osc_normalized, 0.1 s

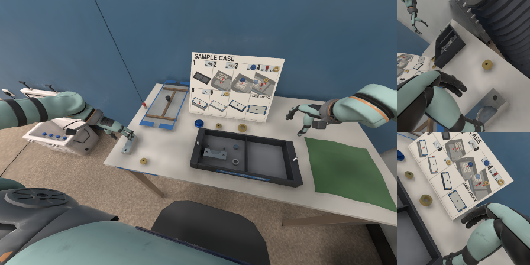R 491 -232 1024, 0 0 -100, 94 33 0, 62, tips 13 2 105, 18 76 105, 4 76 105. L 346 434 923, 1 0 -100, -19 98 0, 57, tips 12 -5 104, 18 -74 106, 3 -74 106. Base. Head 14 49. Camera 113 20 1399, 57 16 -80, 25 -97 -2

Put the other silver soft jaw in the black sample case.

[0.000, 0.000, 0.000, 0.000, 0.000, 0.000, -0.54, 0.000, 0.000, 0.000, 0.000, 0.000, 0.000, 0.000, 0.000, 0.000, 0.006, 0.001, -0.044, 0.000, 0.000, 0.000, -0.39, 0.000, -0.006, 0.000, 0.000, 0.000, 0.000, 0.000, 0.008, 0.000, 0.000, 0.000, 0.000, 0.000, 0.000]
